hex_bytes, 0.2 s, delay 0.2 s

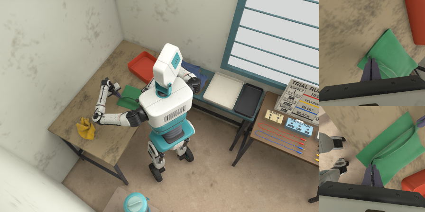R -180 1736 1076, -8 97 22, -36 -23 90, 5. L -416 1737 1159, 24 96 15, 83 -28 47, 3. Base. Camera 2596, -4 85 52, 100 4 0

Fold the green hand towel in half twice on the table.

86C7818737B58007B5F8A7887988637AB7CC83CFFF800800800
